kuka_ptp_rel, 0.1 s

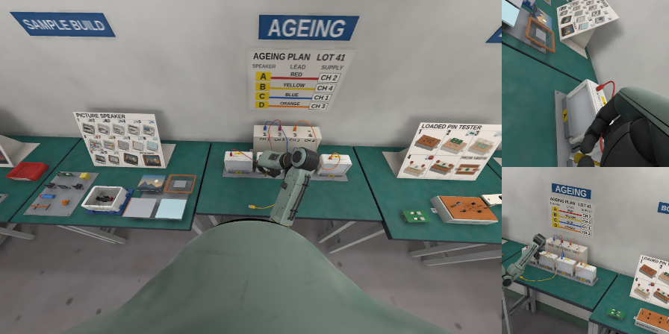R joints 27 13 120 43 -110 -60, 535 -81 919, 17 -2 -99, 58 81 8, 0, tips 20 42 130, 25 65 132, 8 54 76, -13 51 67. Torso joints 605. Base. Camera 103 -1 1575, 58 -1 -81, -2 -100 0

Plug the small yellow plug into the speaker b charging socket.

PTP_REL {A1 0.56, A2 -0.14, A3 -1.37, A4 0.01, A5 -0.26, A6 4.52}
SET_thumb({thumb_x -0.2, thumb_y -2.1, thumb_z 1.2})
SET_index({index_x -0.6, index_y 2.2, index_z 1.8})
